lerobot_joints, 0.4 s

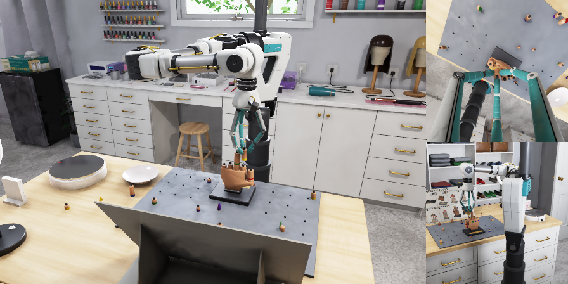R joints 82 75 -76 115 -90 96 -7, 404 -324 188, 0 0 -100, -70 -72 0, 12, tips 0 -13 199, 11 6 198, -10 6 199. Torso joints 445. Base. Camera 1187 -799 611, -83 39 -40, 42 91 -1
{"j1.pos": 82.2, "j2.pos": 75.5, "j3.pos": -76.4, "j4.pos": 114.6, "j5.pos": -89.6, "j6.pos": 96.2, "j7.pos": -6.8, "grip.pos": 7, "thumb_x.pos": 0.0, "thumb_y.pos": -12.5, "thumb_z.pos": 198.5, "index_x.pos": 11.0, "index_y.pos": 6.3, "index_z.pos": 198.5, "middle_x.pos": -10.4, "middle_y.pos": 5.8, "middle_z.pos": 198.8, "t1.pos": 444.7, "forward.pos": 0.0, "left.pos": 0.0, "turn_left.pos": 0.0}

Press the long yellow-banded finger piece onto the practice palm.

{"j1.pos": 81.2, "j2.pos": 75.8, "j3.pos": -76.8, "j4.pos": 115.0, "j5.pos": -90.6, "j6.pos": 94.7, "j7.pos": -6.9, "grip.pos": 0, "thumb_x.pos": 0.0, "thumb_y.pos": -3.8, "thumb_z.pos": 196.2, "index_x.pos": -0.8, "index_y.pos": -1.0, "index_z.pos": 194.2, "middle_x.pos": 1.2, "middle_y.pos": -1.2, "middle_z.pos": 193.8, "t1.pos": 444.7, "forward.pos": -0.1, "left.pos": 0.1, "turn_left.pos": 0.0}
